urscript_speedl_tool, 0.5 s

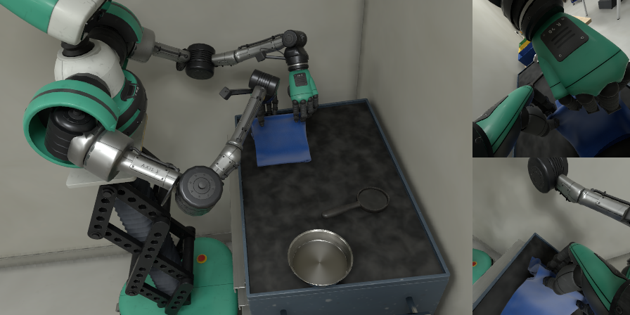R -26 773 967, 1 100 0, -8 0 100, 6, tips 14 32 125, 22 52 126, 4 52 126, -13 48 122, -28 49 109. L 84 777 965, 0 100 1, -8 -1 100, 5, tips 15 -33 125, 21 -54 126, 4 -54 126, -13 -47 122, -28 -49 109. Camera 889, -9 69 72, 99 13 0

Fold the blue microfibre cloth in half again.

speedl(in_tool([0.016, 0.037, -0.141, 0.00, 0.00, 0.00]), a=5) # right
rq_move(255) # right
set_thumb([0.000, 0.000, 0.000]) # right
set_index([0.000, 0.000, 0.000]) # right
set_middle([0.000, 0.000, 0.000]) # right
set_ring([0.000, 0.000, 0.000]) # right
set_little([0.000, 0.000, 0.000]) # right
speedl(in_tool([0.015, 0.039, -0.142, 0.00, 0.00, 0.00]), a=5) # left
rq_move(255) # left
set_thumb([0.000, 0.000, 0.000]) # left
set_index([0.000, 0.000, 0.000]) # left
set_middle([0.000, 0.000, 0.000]) # left
set_ring([0.000, 0.000, 0.000]) # left
set_little([0.000, 0.000, 0.000]) # left
